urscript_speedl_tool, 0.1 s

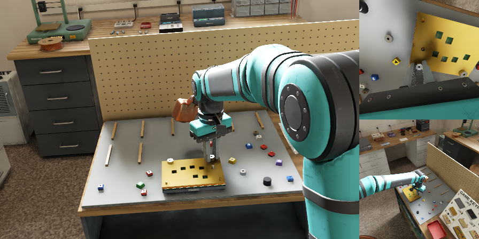R 53 625 895, -1 100 0, -89 -1 -46, 17. Base. Camera 1412, -3 49 87, 100 6 0

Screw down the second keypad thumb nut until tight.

speedl(in_tool([0.006, -0.010, 0.001, 0.00, -0.02, 1.82]), a=5)
rq_move(222)
set_base([0.000, 0.000, 0.00])
